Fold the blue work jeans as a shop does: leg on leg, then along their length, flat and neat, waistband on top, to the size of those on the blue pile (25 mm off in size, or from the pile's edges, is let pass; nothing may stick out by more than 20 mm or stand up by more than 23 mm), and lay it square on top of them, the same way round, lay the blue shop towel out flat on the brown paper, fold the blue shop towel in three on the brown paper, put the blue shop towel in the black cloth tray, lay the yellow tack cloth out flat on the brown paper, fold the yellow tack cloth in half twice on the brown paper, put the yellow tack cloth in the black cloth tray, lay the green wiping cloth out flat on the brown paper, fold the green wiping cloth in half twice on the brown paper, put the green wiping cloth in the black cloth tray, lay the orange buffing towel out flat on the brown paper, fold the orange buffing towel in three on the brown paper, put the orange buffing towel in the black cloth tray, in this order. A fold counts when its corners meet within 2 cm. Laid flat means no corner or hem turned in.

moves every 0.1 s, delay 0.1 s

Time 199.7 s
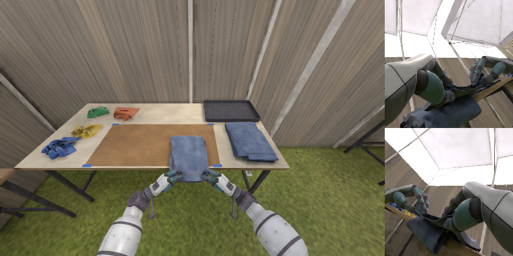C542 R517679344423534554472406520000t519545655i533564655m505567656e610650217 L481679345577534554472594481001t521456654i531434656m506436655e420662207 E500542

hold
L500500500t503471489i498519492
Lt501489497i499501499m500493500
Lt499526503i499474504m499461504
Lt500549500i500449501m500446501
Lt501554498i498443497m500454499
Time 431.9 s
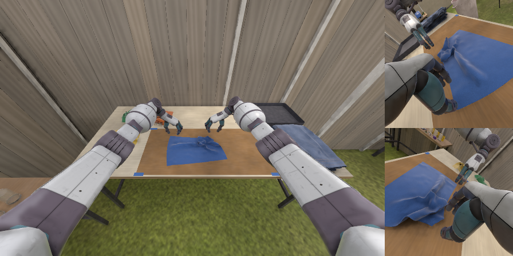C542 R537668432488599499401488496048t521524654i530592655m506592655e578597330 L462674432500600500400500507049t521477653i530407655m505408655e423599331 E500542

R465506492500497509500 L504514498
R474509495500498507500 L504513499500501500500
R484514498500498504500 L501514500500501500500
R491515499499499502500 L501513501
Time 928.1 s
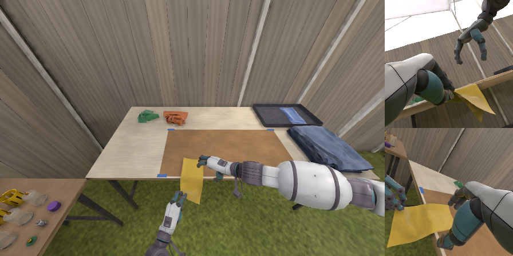C542 R518662343474595520426468560091t521502653i530613655m506614655e653586274 L486686319535545582500588452000t518452653i530438655m506436654e381644200 E500542

R486508527496486492500e478486546
R483512530497485493500
R481514531497484494500
R482514532497484493500
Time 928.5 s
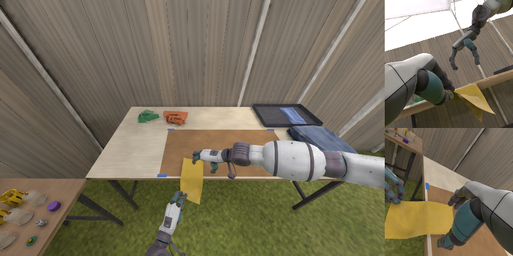C542 R513665354483598511413480544091t521502653i530613655m506614655e644579293 L486686319535545582500587452000t518452653i530438655m506436654e381644200 E500542

R483514533498484493500
R482515532497484493500
R481515531497485493500
R481514530498485493500
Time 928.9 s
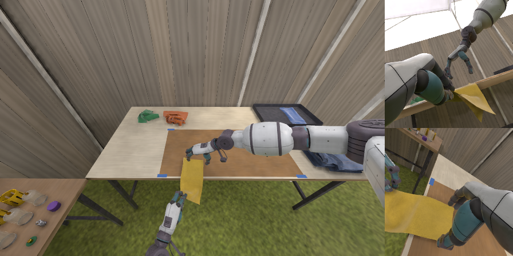C542 R506672368492600504403491522091t521502653i530613655m506614655e626570315 L486686319535545582500587451000t518452653i530438655m506436654e381644200 E500542

R485512525498487494500
R492506513499493497500
R498502503
hold
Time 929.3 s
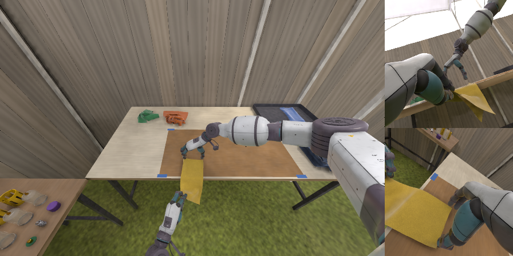C542 R500676377499600499400499504091t521502653i530613655m506614655e613576323 L486686319535546582500587451000t518452653i530438655m506436654e381644200 E500542

hold
R500500500
hold
R499500501
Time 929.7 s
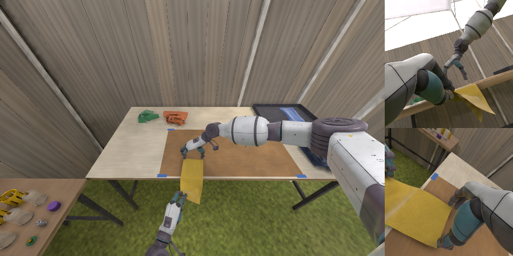C542 R500676378499600500400499504091t521502653i530613655m506614655e612576324 L486686319535545582500587452000t518452653i530438655m506436654e380644200 E500542

hold
hold
R500504498
R499509498500501500500
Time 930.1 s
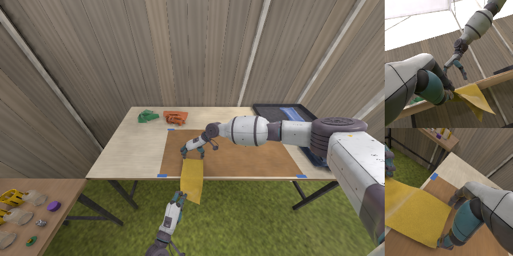C542 R500676378499600500400499504091t521502653i530613655m506614655e612576324 L486686319535545582500587452000t518452653i530438655m506436654e381644200 E500542

R499511497500502500500
R500510498500502500500
R500510498500502500500
R500511498e498503501
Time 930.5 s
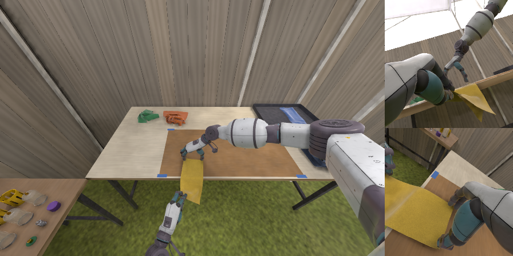C542 R500680377499600500400499507091t521502653i530613655m506614655e612578323 L486686319535545582500587451000t518452653i530438655m506436654e381644200 E500542

R500511499
R500510500
R500506500
hold
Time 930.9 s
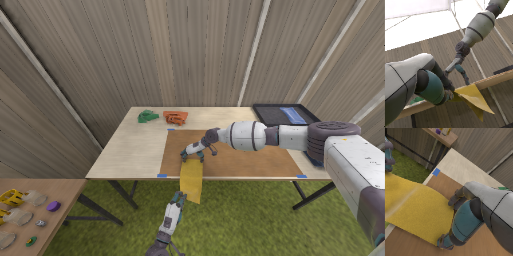C542 R499684376499600500400499508091t521502653i530613655m506613654e611580323 L486686319535545582500587451000t518452653i530438655m506436654e381644200 E500542

hold
hold
hold
hold
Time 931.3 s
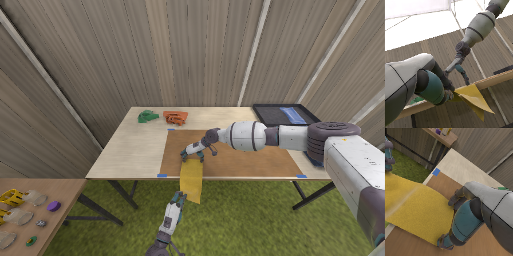C542 R500684376499600500400498508091t521502653i530613655m506613654e611580323 L486686319535545582500587451000t518452653i530438655m506436654e381644200 E500542

L500511502501500500500
Rm500501501 L500521504503500500500
Ri500501500 L500525505504500500500
Rm501501501 L500525506504500500500
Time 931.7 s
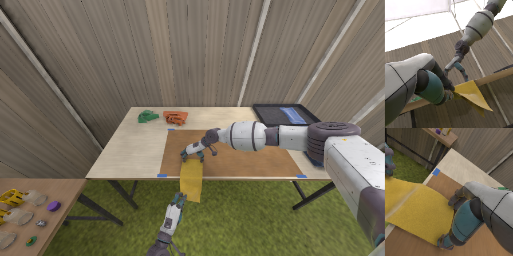C542 R500684376499600500400498508091t521502653i530613655m506613654e611580323 L486692320535543583500589454000t518452653i530438655m506436654e382645203 E500542

L501523509504500500500
L501522512503500500500
L500521514503500500500
L501521514503500500500
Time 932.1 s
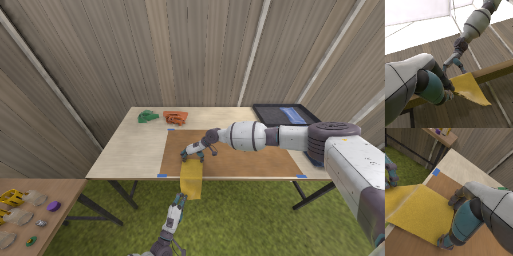C542 R500684376498600501400498508091t521502653i530614655m506613655e611580323 L486702324535538586500592460000t518452653i530438655m506436654e386649210 E500542

Rm500502500 L500519516503500501500
L499517518503500501500
L500516519502500500500
Ri500499500 L500515518501500500500
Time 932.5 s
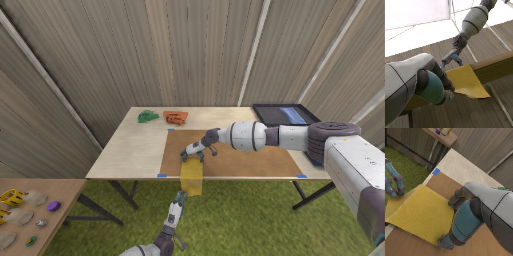C542 R500684376499600500400498508092t521502653i530614655m506614654e611580323 L486710331535533588500594465000t518452653i530438655m506436654e392653218 E500542

L500509511
Rt501499500
Ri499500500m500499500
Rt501500500
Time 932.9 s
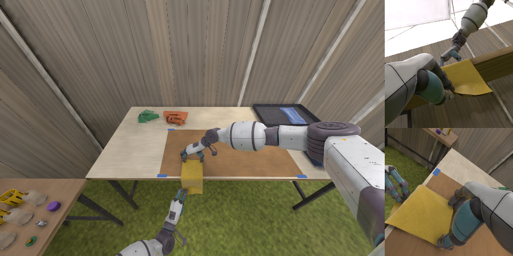C542 R500685376499600500400499507092t521502653i530614655m506615654e611580323 L487713335535532588500594466000t518452653i530438655m506436654e395655222 E500542

Rm500499500
Rm499498500 L500501501
hold
R500503502 L500499501
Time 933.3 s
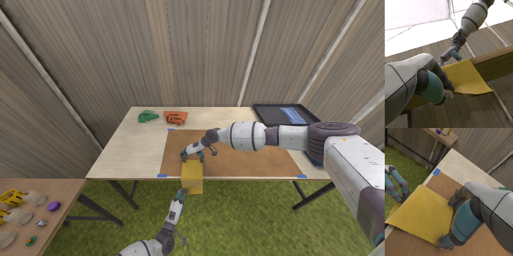C542 R500685376499600500400499507092t521502653i530614654m506614654e611580323 L486713335535532588500594466000t518452653i530438655m506436654e395655222 E500542

R500503507500500500500 L500494501498500500500
R501503512500499500500t501500500 L499490502496500500500e494496490
R501503515500498500500 L499488502495499500500
R501503515m501500500 L500487501495500500500
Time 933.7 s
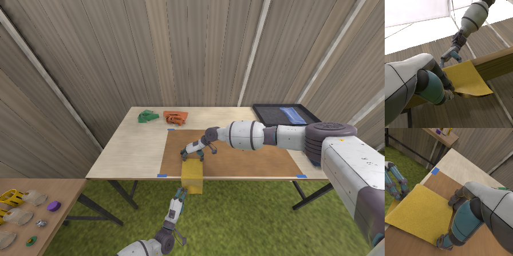C542 R500685380499600500400499506092t523502653i530614654m505613654e610581324 L486710336535536587500593462000t518452653i530438655m506436654e393654221 E500542

R501503513500499500500t498501500 L500487499495500500500
R501503512501498500500 L500486499496500499500
R501502512t497501500m500501500 L500487498496500499500
R500502512500499500500t496501500e493501504 L500487499496500500500
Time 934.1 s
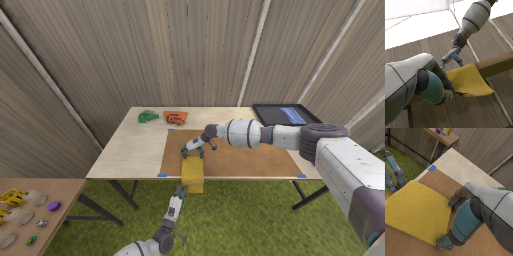C542 R500685385499600500400499503092t524502653i529614654m506613654e607584325 L486705335535542584500589455000t518452653i530438655m506436654e390652216 E500542

R500502512500499500500 L500487499496500500500
R501502511500498500500t497501500 L500487499496500500500
R501502511500498500500i500499501 L500486501497500500500
R501503511t498501501 L500486501497500500500
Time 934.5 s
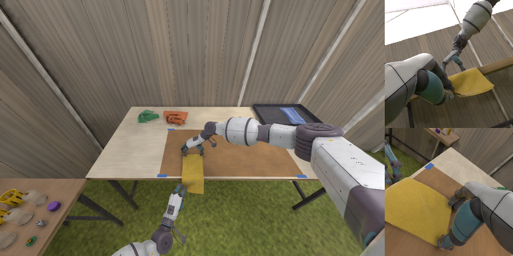C542 R500685389499600500400499501092t521502653i529614654m506614654e604584326 L486699335535547581500587450000t518452653i530438655m506436654e387650212 E500542

R501503511500499500500m499500501 L499486501496500500500
R501503511500499500500i500499500m499500500 L500487501496500500500
R500503510500498500500t499500500i500502500 L500488503497500500500
R501503511t500505500i500499500m500498500 L500488505497500500500
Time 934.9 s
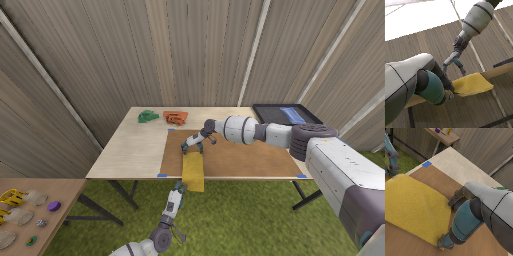C542 R500685394499600500400499500091t521502654i530614655m505614655e601586327 L486693335534552578500584445000t518452653i530438655m506436654e386649209 E500542

R501503512501498500500t501510500i500496500m500496500 L500489508496500500500e504501492
R501503512t500514500i500492500m501495500 L500489509496500500500
R500503511500499500500t500511500m500495500 L500489508496500500500
R500504510500498500500t499507500i500495500m500496500 L500490507497500500500
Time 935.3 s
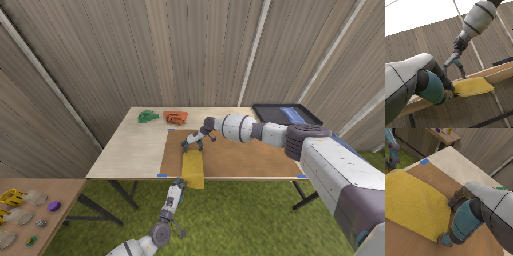C542 R500684399499600500400499498080t523510654i530610655m506610654e597587328 L486688338534556575500580440000t518452653i530438655m506436654e387649206 E500542

R500504507t499503500m500496500 L500494505498500500500
Rt498501500m500497500
Rm500497500
Rt497499500
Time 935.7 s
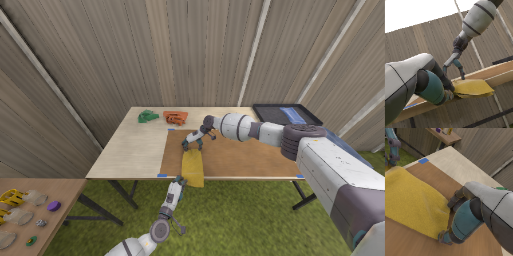C542 R500684401499600500400499496073t524513654i530607655m506605655e595588329 L486686339534558574499579438000t518452653i530438655m506436654e388650205 E500542

hold
Rt497499499
Rt498498499 L499501502
hold
Rt499499500m500499500
R501503501500500500500
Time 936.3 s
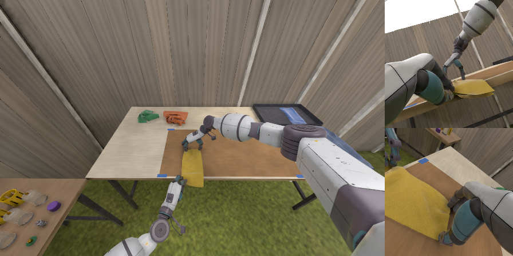C542 R500684401499600500400499496073t523512653i530607655m506604655e595588329 L486686340534558574500579438000t518452653i530438655m506436654e388650205 E500542

Re500498501
hold
hold
hold
